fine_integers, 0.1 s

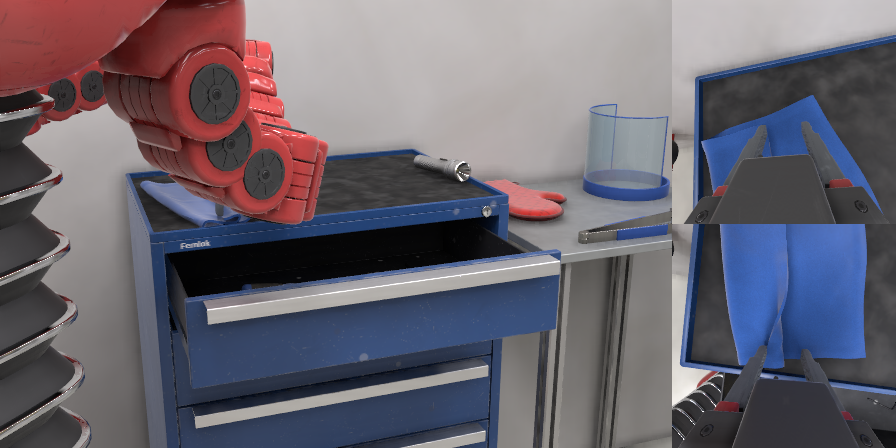R 637 116 991, 16 18 -97, 75 -67 0, 50. L 824 304 1004, 43 34 -84, 61 -79 0, 50. Camera -561 -686 1399, 85 43 -30, 45 -89 -1
63654,11586,99052,-27557,-12323,-3412,4970,82357,30402,100414,-26905,-9221,-7942,5034

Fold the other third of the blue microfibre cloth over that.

63593,11719,99796,-27335,-12739,-3365,4970,82354,30407,100405,-26906,-9222,-7939,5034
